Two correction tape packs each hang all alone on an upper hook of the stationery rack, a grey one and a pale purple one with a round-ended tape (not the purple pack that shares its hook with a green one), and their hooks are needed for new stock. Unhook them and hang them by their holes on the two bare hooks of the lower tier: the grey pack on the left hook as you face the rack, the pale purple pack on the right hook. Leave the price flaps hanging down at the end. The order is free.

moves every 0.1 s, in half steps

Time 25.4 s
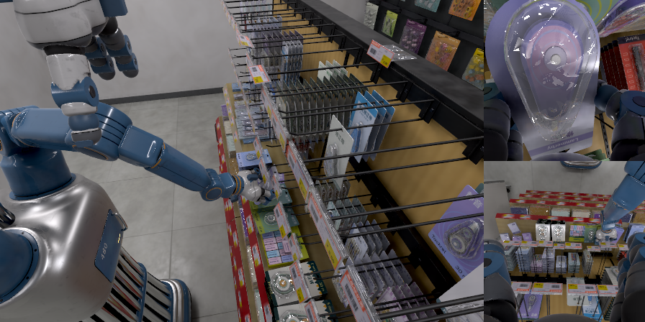C543 R460531314501600498483503599115t500428616i515570617m485570617e400518288 L516660392578550538464486592039t500532614i515470615m484471615e428575352

hold
hold
L507502493486500495500
L515504486473500490500
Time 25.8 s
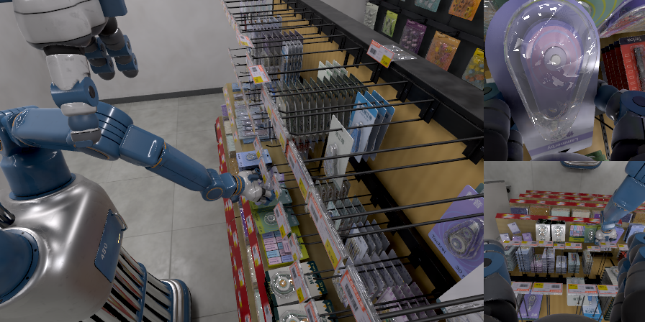C543 R460531314501600498483502599115t500428616i515570617m485570617e400518288 L516660391578550537464487592039t500532614i515470615m484471615e428574354

L519504487469500485500
L519504487471502482500
L519504487472504480500
L519500487474504479500
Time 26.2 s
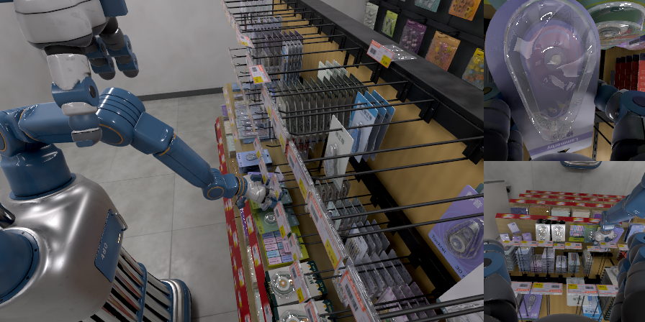C543 R460531314501600498483502599115t500428616i515570617m485570617e400518288 L521662388585547524465515592039t500532614i515470615m484471615e432574365

L519498487476504475500
L521498488478502472500
L524498490481500472500
L526496491485500470500
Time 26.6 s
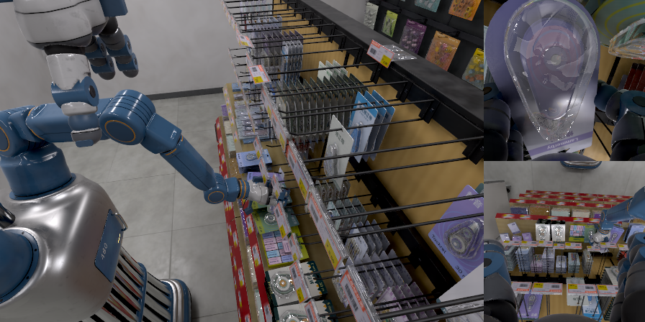C543 R460531314501600498483502599115t500428616i515570617m485570617e400518288 L526662386593533517471537588039t500532614i515470615m484471615e434580372

L531496495489500467500
L537496500493500468500
L540496502498502472500
L541496505500502476500
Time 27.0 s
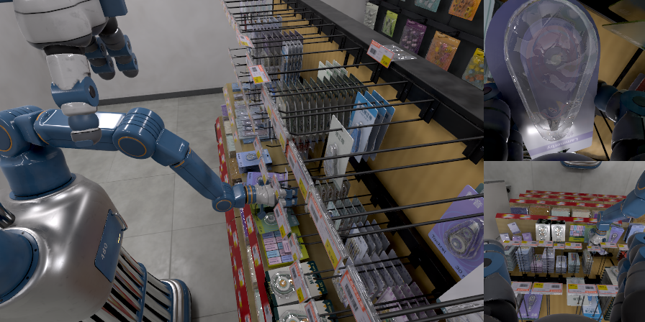C543 R460531314501600498483503599115t500428616i515570617m485570617e400518288 L534662385598511515481547586039t500532614i515470615m484471615e436593373

L537496507502502484500
L533498506503500492500
L528498505
L526498504500500497500
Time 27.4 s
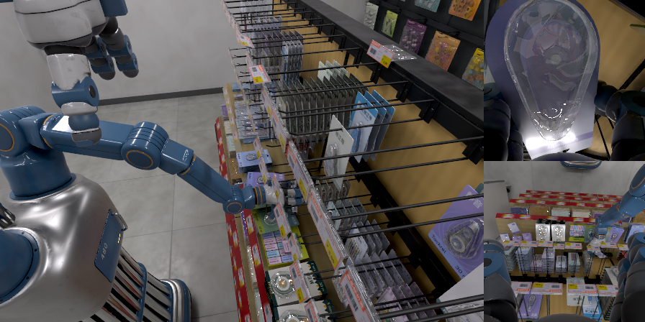C543 R460531314501600498483503599115t500428616i515570617m485570617e400518288 L542662386599503515485547587039t500532614i515470615m484471615e436604375

L515498503
L504498501500500500500
hold
hold
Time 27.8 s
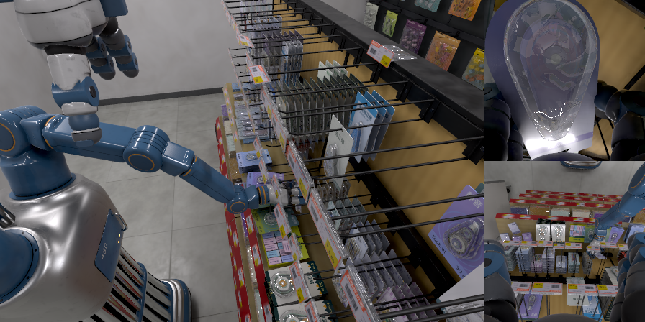C543 R460531314501600498483503599115t500428616i515570617m485570617e400518288 L544662387599503515485548587039t500532614i515470615m484471615e435606376

L499498502t500487495i500506499m500504499
L499498504t500494498i500502500m500502500
L500498507t500501500i500499500m500499500
L499498512t500501500m500499500
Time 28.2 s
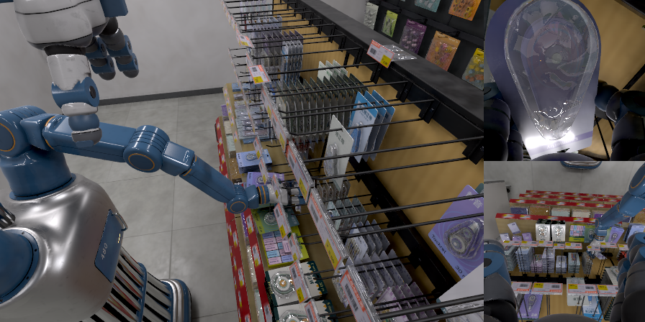C543 R460531314501600498483502599115t500428616i515570617m485570617e400518288 L544662387599503515485548587041t500533614i515469615m485470616e435606376

L498498513t500501500i499498500m500498500
L498498513t500501500i499498500m499498500
L496498512t500503500i500495500m499496500
L493498513t500511500i500487501m499488501
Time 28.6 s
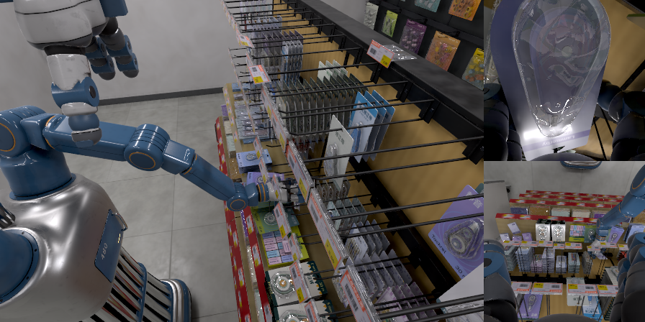C543 R460531314501600498483502599115t500428616i515570617m485570617e400518288 L543662390599502515485547587048t500537615i515467615m485466616e436606378

L486500510t500519501i500482502m499480501
L478500504t500526499i500479501m499472499
L466500496t500520500i500479501m500477499
L457500491t500519500i500479500m500483500
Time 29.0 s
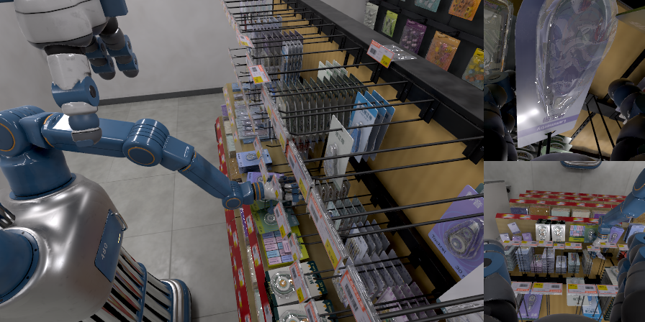C543 R460531314501600498483503599115t500428616i515570617m485570617e400518288 L539662391599503515485548587090t500558615i515448618m484443617e436601377

L447500489t500512501i500484500m501488501
L438500487i500490500
L432500485i500494500
L427500485502498501500t500502500i500497500m500498500
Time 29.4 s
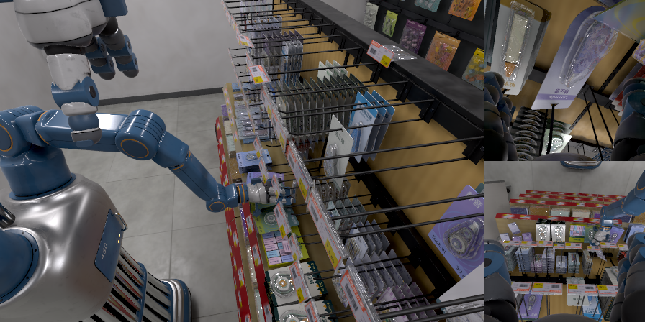C543 R460531314501600498483503599115t500428616i515570617m485570617e400518288 L526662388599503515486548587115t500570616i515431618m485431618e436593374

L421498483511494505500
L416494484522490511500
L413494487526490516500
L419496489524490515500
